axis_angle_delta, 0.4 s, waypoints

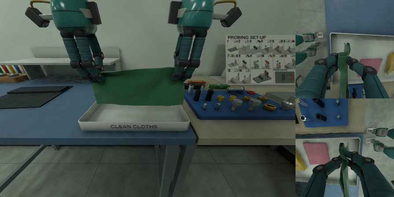R 450 -80 996, 10 5 -99, -99 -1 -10, 0, tips 0 -8 146, 12 5 147, -12 5 148. L 447 128 995, 10 -5 -99, 99 0 10, 0, tips 0 9 147, 12 -7 148, -12 -7 148. Base. Head 0 29. Camera 199 0 1062, 88 0 -48, 0 -100 0

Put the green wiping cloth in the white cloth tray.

right position: -2.9 1.2 -3.0; rotation: -0.03 1.00 -0.01 5.0; thumb: 0.0 1.8 -1.0; index: 0.0 -1.3 -0.6; middle: 0.0 -1.6 -0.8
left position: -2.5 1.0 -2.8; rotation: 0.00 1.00 0.08 5.4; thumb: 0.0 -1.9 -1.0; index: 0.0 1.5 -0.7; middle: 0.0 1.5 -0.7
base: 0.0 0.0 0.0
